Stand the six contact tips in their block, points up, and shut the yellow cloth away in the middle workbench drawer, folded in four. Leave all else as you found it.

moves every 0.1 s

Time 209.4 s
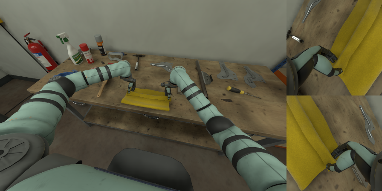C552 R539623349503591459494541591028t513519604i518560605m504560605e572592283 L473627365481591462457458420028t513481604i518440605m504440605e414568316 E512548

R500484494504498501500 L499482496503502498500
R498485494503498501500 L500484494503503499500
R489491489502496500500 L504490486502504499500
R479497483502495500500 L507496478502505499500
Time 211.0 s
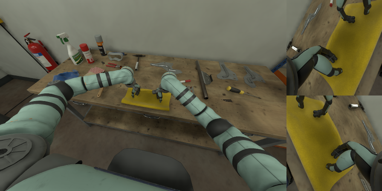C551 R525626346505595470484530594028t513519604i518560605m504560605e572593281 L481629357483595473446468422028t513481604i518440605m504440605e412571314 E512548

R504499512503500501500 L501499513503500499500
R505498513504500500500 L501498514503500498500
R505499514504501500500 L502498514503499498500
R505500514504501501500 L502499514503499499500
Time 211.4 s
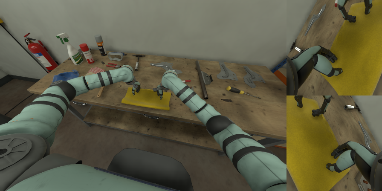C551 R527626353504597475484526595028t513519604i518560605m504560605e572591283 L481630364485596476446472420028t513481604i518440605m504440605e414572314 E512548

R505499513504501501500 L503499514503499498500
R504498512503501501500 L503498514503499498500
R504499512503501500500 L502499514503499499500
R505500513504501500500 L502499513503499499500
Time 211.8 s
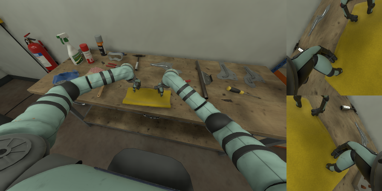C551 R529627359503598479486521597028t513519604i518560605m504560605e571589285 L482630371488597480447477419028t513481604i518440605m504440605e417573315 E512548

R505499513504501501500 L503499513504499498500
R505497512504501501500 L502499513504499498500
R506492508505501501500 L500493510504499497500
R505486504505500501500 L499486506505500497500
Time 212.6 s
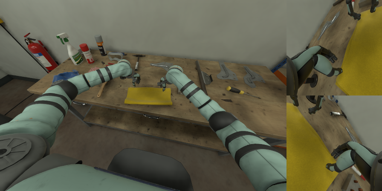C551 R533620365501600492486509599028t513519604i518560605m504560605e574587286 L482623379495599491446490416028t513481604i518440605m504440605e415572315 E512548

hold
hold
B501500500
B509501500
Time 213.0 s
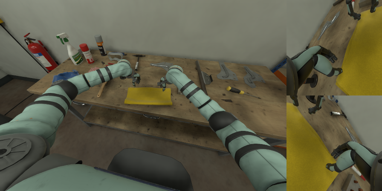C551 R533620365501600492486509599028t513519604i518560605m504560605e574587286 L482623379495599491446490416028t513481604i518440605m504440605e415572315 E512548

B522502500
B533503500
B538503501
L501502505 B535503501
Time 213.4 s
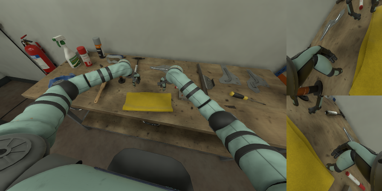C552 R533621365501600491486509599028t513519604i518560605m504560605e573587283 L482624379495599490446489416028t513481604i518440605m504440605e416572313 E512548

B523502500
hold
hold
hold
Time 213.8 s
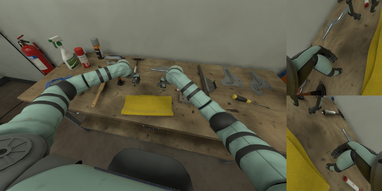C551 R532620364501600492486508599028t513519604i518560605m504560605e574588285 L482623378495599491446490416028t513481604i518440605m504440605e414572314 E512548

hold
hold
hold
hold
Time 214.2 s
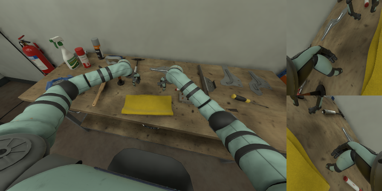C552 R533621365501600491486509599028t513519604i518560605m504560605e573587285 L482624379495599490446489416028t513481604i518440605m504440605e416572314 E512548

hold
hold
hold
R502498494500496500500t500495500i500504500m500505500 L506498497500503500500t500505500i500496500m500496500
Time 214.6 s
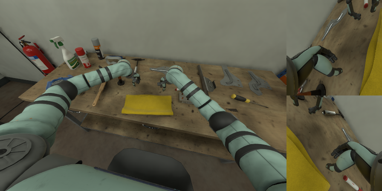C551 R533620365501600492485509599028t513519604i518560605m504560605e574587286 L483623379495599491446490417029t513481604i518440605m504440605e415572315 E512548

R503498489500491501500 L512498496500507500500
R504497483501487501500 L516497493501510499500t500504500
R503496477501484501500m500501500 L520495490501512499500
R503495475501482501500 L521495489501514499500
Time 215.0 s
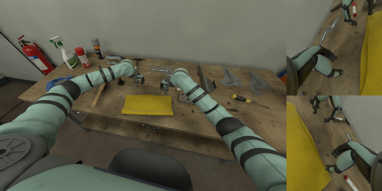C552 R534620357502600493464507593037t513515604i518564605m504564605e581590281 L490623376495600493433491427037t513485604i518436605m504436605e418572315 E512548

R504494475500482501500 L520495490500514499500
R504495476500482501500 L520495492500513499500
R504495478500482501500 L522494492501513498500
R503495479500482502500 L522494491501514498500
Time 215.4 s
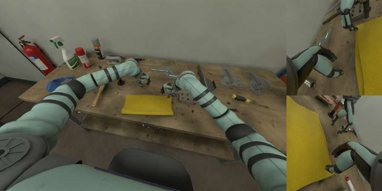C551 R536618348502600495440505580037t513514604i518564605m504564605e588592276 L500621373495600495418493443037t513485604i518436605m504436605e423573317 E512548

R503495479500482502500 L521495489501514499500
R503496478500482501500 L523497488500513499500
R503497478500482501500 L524498488500513499500
R503498480500482501500 L527500487501513499500
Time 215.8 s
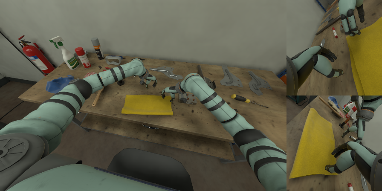C551 R537617339502600497421503561037t513514604i518564605m504564605e594593271 L511620368496600496408494461037t513485604i518436605m504436605e429574318 E512548

R503499481500482501500 L528502485501513499500
R502501483500482501500 L529502484501514499500
R502503484501482501500 L528501485501514499500
R501504483501482501500 L527502485500513499500
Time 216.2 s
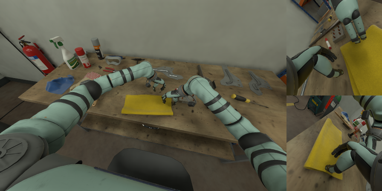C551 R538618332501600499407501536037t513514604i518564605m504564605e597593268 L524622362496600498402496481037t513485604i518436605m504436605e439575319 E512548

R500504483500482501500 L528502484500513498500
R500503483500482501500 L528503484501513498500
R500503484500483501500 L527504486501513499500
R500503488500487501500e498504498 L521503489501510499500
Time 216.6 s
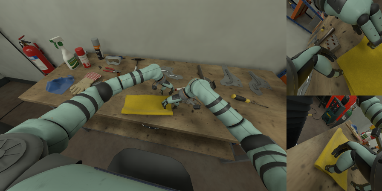C551 R539621326500600500401500511037t513514604i518564605m504564605e599593267 L537624356498600499400498501037t513485604i518436605m504436605e451577317 E512548

R500502492500491501500 L514500491501507499500
R499500495 L507499494
hold
hold
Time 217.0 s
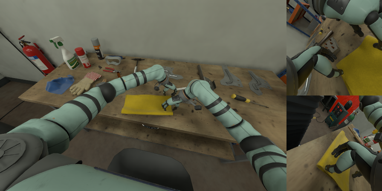C551 R539621325499600500400499505037t513514604i518564605m504564605e598595266 L540624354498600500400498505037t513485604i518436605m504436605e455577317 E512548

hold
hold
hold
R499499500 L499498500
L498498500
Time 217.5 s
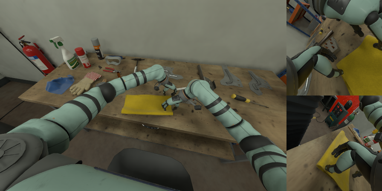C551 R538621325499600500400499505037t513514604i518564605m504564605e598595266 L540624355498600500400498505037t513485604i518436605m504436605e455577317 E512548

R499498500
hold
hold
R497506499 L498505498
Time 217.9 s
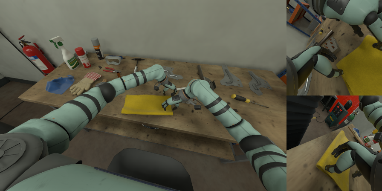C551 R538622325499600500400499505037t513514604i518564605m504564605e598594266 L540625355498600500400498505037t513485604i518436605m504436605e455577317 E512548

R494512499 L497512498
R495513500 L497513499
R498511499 L498511500
R499509499 L499509500
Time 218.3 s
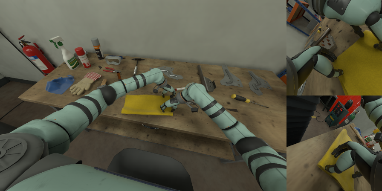C551 R537628325499600500400499505037t513514604i518564605m504564605e596597265 L539631355498600500400498505037t513485604i518436605m504436605e455580315 E512548

R499507499 L500506499
R499503499 L500502499
Ri500501500
hold
hold
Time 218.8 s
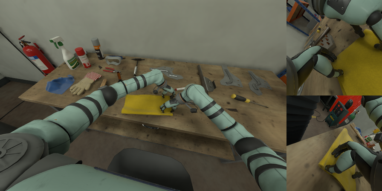C551 R537629326499600500400499505037t513514604i518563605m503564605e595598265 L539632355498600500400498505037t513486604i518436605m504436605e456580315 E512548

Rt500505500i500496500m500496500 L498499499t500494500i500504500m500505500
R499500500 L497499499
R497500500i500496500m500496500 L496500500i500504500
R496500500t500504500i500495500m500496500 L496500500t500495500i500504500m500505500
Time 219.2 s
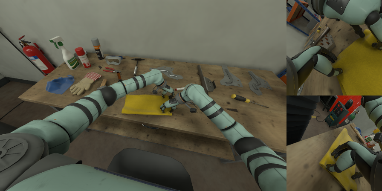C551 R536629326499600500400499505029t513518604i518559605m504560605e595598266 L538632355498600500400498505028t513481604i518440605m504441605e455581315 E512548

R497500500t500504500i500496500m500496500 L496499499t500496500
R497500500i500496500m500496500 L496499500t500496500i500504500m500504500
R497500500t500504500i500495500m500496500 L496499500t500496500i500504500m500505500
R497501499t500504500m500496501 L496499499t500496500i500504500
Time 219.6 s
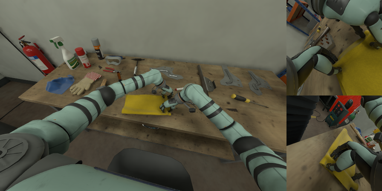C551 R535629326499600500400499505022t513521604i518554605m504555605e594598266 L537632355498600500400498505019t513476605i518445605m504446605e454581315 E512548

R497501499t500504500i500495500m500496501 L497499499t500496500i500504500m500505500
R497500499t500505500i500495500m500496500 L497499499t500496500i500504500m500505500
Rt500505500i500495500m500495500 Lt500496500i500504500m500505500
Rt500505500i500495500m500495500 Lt500495500i500504500m500505500
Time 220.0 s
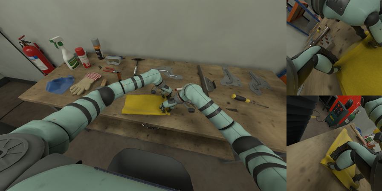C551 R534629326499600500400499505014t512524605i518550606m504550605e594598266 L537632355498600500400498505011t513473605i518449605m504450606e453581315 E512548

Rt500505500i500494500m500495500 Lt500495500i500505500m500506500
Rt500506500i500494500m500495500 Lt500494500i500505500m500506500
Rt500507499i500493499m500494499 Lt500493499i500506500m500507499
Ri500492498m500494499 L499500500t500497499i500507500m500508499
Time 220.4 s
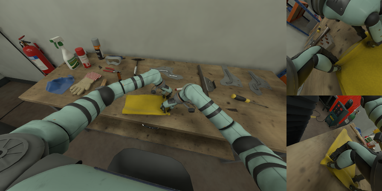C551 R534629326499600500400499505008t512526605i518545606m504546606e594598267 L537632355498600500400498505007t513472606i518452606m503453607e453581315 E512548

Rt501503499i500492498m500494499 Li500508499m500503498
Ri499497499m500494499 Li500509498
Rt501505499i499497499m500498499 Lt500492498i499505498m500505498
Rt501511497i499495498m500498498 Lt500487497i499506498m500507498
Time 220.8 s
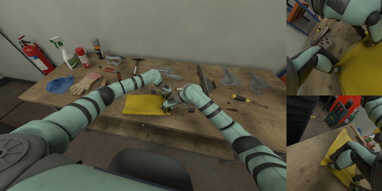C551 R534629326499600500400499505007t512524605i518542606m503543606e594598267 L537632355498600500400499505006t513474606i518455606m503455606e453581315 E512548

Rt502516496i499493497m500497498 Lt501483495i499509496m500508497
Rt502516496i499492497
Li499509497m501506497
Rm501496498
hold
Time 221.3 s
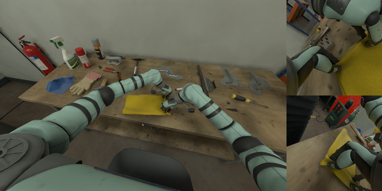C551 R534629326499600500400499505005t512525605i518542605m503544605e594598267 L536632355498600500400498505005t513473606i518456606m503456606e453581316 E512548

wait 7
Rt502522493i499488495m500494497 Lt502477492i498513495m501509496
Rt504530487i498483491m500491495 Lt503469487i498518491m501512494
Rt504532486i498482491m500490495 L498499500t503467485i498519490
R499499500 L498498500i499519490
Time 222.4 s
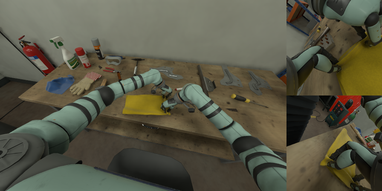C551 R534629326499600500400499505003t512527605i518542605m502542605e594598267 L536632355498600500400498505003t513472606i517456606m505457606e453581316 E512548

R499498500 L498497500
R498494499i498481490 L498493499
R497489498t504531486 L497488499
R495484499 L495483500
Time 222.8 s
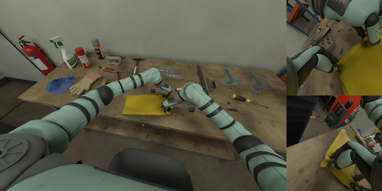C551 R534626326499600500400499505003t512527605i518542605m501542605e594597267 L535629355498600500400498505003t514472605i519456606m506457607e451580316 E512548

R494481500i498481490 L495481500
R495487499 L496488500
L498495499
hold
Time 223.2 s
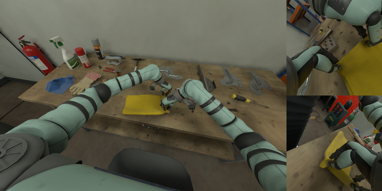C551 R532622326499600500400499505003t512527605i518542605m501542605e595595269 L534624355498600500400498505003t514472605i519456606m506457607e449578317 E512548

hold
R496494499500500499500 L496495500500501499500
R491490499500500498500 L492491500500501498500
R487487499500500497500 L488487500500500497500
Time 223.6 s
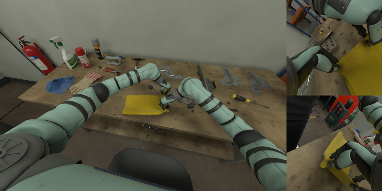C551 R530619326501600500400501505003t512527605i518542605m501542605e594593271 L532622356500600500400500506003t514472605i519456606m506457607e447578317 E512548

R484485499500500496500 L485485500499500496500
R483485500500500496500e489492514 L483484500499500496500
R484486500500500496500 L482485500500500496500
R483488500500500497500 L481487499500500496500
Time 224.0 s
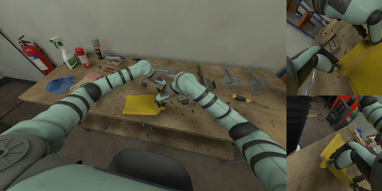C551 R523613327508600500400508505003t512527605i518542605m501542605e590589277 L525616356507600500400507506003t514472605i519456606m506457607e438578317 E512548

R482490500500500497500 L481489498500500496500
R480490499499500497500 L480490499499500497500i497520490
R479489499500500496500 L480490500499500497500
R479490500500500496500 L481491500500500496500
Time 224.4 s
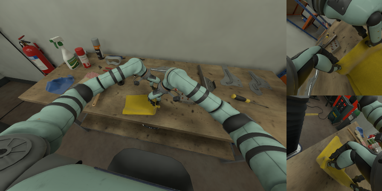C551 R514609327513599499401513505003t512527605i518542605m501542605e584585283 L517612356512599499401512505003t514471605i518456606m506456607e429578316 E512548

R479491500500500497500 L480492500500500496500
R479495499500500497500 L479495500499500496500
R479499498500500496500 L479498499499500496500
R479499499500500496500 L479500499500500496500t503469486
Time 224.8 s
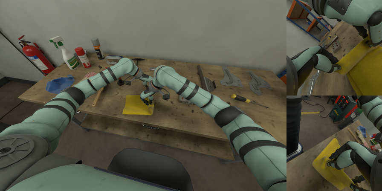C551 R504608327519598498402519505003t512526605i518542605m501542605e577581288 L508611356518598499402518505003t514471605i518456606m506456607e420580313 E512548

R479499499500500496500 L479501499500501496500
R478499499500500496500e476496507 L479500499500501496500
R478500499501500496500 L480499499500500496500
R479504499501500496500 L481503500499500496500
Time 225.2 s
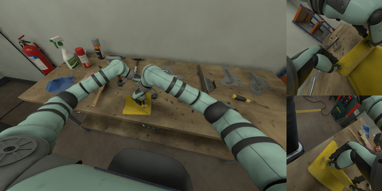C551 R494608327526597498403526505003t512526605i518541605m501542605e566578292 L498611357525597499403525506003t514471605i518455606m506456607e412582309 E512548

R481508499500500495500 L481507500499500495500
R483510500500500495500 L481509500500500495500
R484510501500500496500 L481510499500500495500
R483510500501500496500 L482510499500500495500
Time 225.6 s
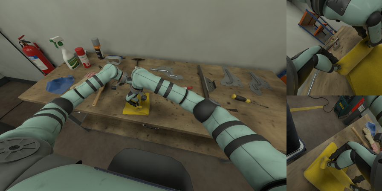C551 R486613328533594497406533504003t512526605i518541605m502541604e556577293 L490616357533595498406533506003t514471605i518455606m506456607e407586304 E512548

R483510499501500495500 L484510499500500496500
R485512499500500495500t504532486 L485512499500500496500
R487513499500500495500e479491500 L487514499500500495500
R491511499e485489502 L491512499499500496500
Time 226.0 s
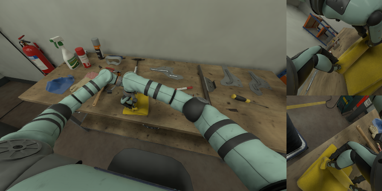C551 R479619328540591497409540504003t512526605i518541605m502541604e546574293 L484622357539592498408539505003t514470605i518455606m506456607e405591299 E512548

R495507500501500498500e490494500 L495508500500500498500
R498502499e493498500 L499504500500500499500
hold
hold
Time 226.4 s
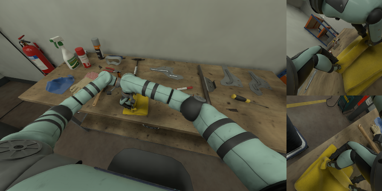C551 R478621328542591498409542504003t512526605i518541605m502541604e543573293 L483624357541591497409541505003t514470605i518455606m506456607e405592298 E512548

hold
hold
R501499498
L502498499
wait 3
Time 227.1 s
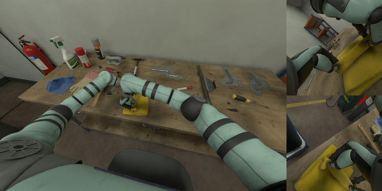C551 R478621328541591498409542504003t512526605i518541605m502541604e543573293 L483624358541591497409541505003t514470605i518455606m506456607e405592298 E512548

R500500498 L499500498
R499501498e497496501 L498503498
R499503499e497494502 L499504499
R499503499e496496501 L500503500
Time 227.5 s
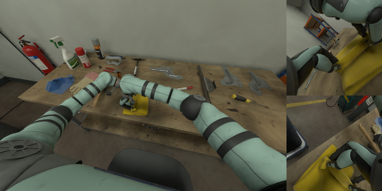C551 R478622328542591498409542504003t512526605i518541605m502541604e543571294 L482626358541591497409541505003t514470605i518455606m506456607e406593297 E512548

L500501499
R501499499
hold
hold
R501497499i498482491 L501497499t502471486
